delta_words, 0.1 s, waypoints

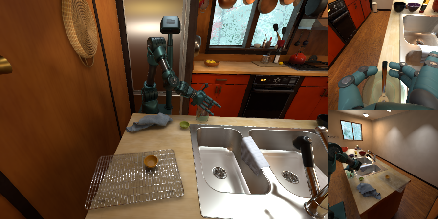R 329 498 900, 86 50 10, 11 0 -99, 24, tips 0 -22 128, 35 102 130, 12 20 130, -12 20 130, -35 102 130. Camera 1552, 0 52 85, 100 0 0

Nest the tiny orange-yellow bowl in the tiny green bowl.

R up 2 open 1t500499500i500501499m500502500r500502500l500500500
